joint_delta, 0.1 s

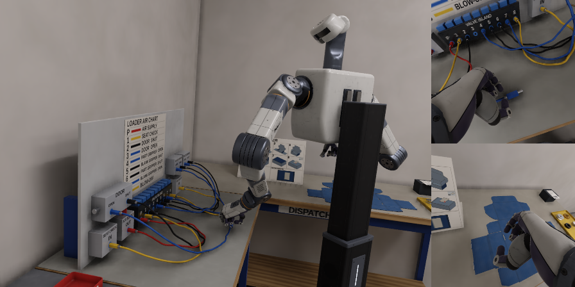R joints -21 35 14 131 0 -93 97, 384 -459 227, 36 4 -93, 10 -99 0, 19, tips 17 23 106, 17 70 107, 6 44 75, -10 40 66, -21 39 59. L joints -42 49 -32 116 -43 -54 136, 224 299 22, 26 -25 -93, -69 -72 0, 8, tips 18 -30 107, 18 -64 108, 7 -43 74, -10 -41 66, -21 -39 60. Torso joints 937. Base. Camera -836 1130 574, 81 -56 -16, -55 -83 7

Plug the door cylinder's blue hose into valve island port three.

R499500501500500500500501t500500500m500500499r500500500l500500500 L524479495453496529501501t500500500i500500500m500500500r500500500l500500500 B500500500
